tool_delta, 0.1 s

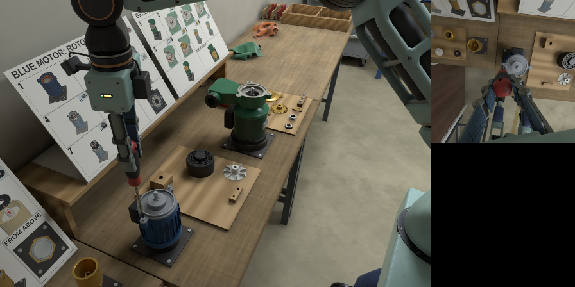R -160 400 486, -1 100 0, 7 0 100, 31. Camera 719, 0 61 79, 100 1 0

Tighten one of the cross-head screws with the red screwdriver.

R500501506500500502470
